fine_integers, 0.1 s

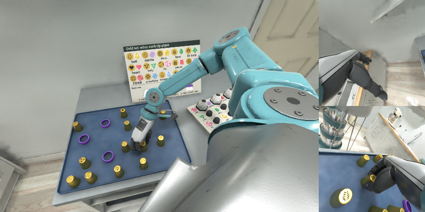R 342 -258 856, 0 0 -100, 6 100 0, 23, tips 15 28 124, 22 66 126, 4 66 125. L 520 226 1426, 0 0 -100, -100 0 0, 96, tips 15 12 123, 21 -106 124, 4 -106 125. Base. Head -52 46. Camera 105 -63 1402, 43 -55 -72, -79 -62 0
34218,-25832,85563,-919,-31366,22,2284,1521,2797,12428,2151,6555,12552,418,6606,12526,52046,22578,142640,22193,-22207,-44,9600,1517,1197,12310,2120,-10566,12424,411,-10619,12530,0,0,0,-9073,8032

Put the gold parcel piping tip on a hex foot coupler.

34280,-25910,86363,-918,-31366,25,820,1612,4014,12104,2045,5809,12381,449,6178,12394,52046,22577,142640,22193,-22208,-44,9600,1517,1197,12310,2120,-10566,12424,411,-10619,12530,3,5,0,-9068,8032
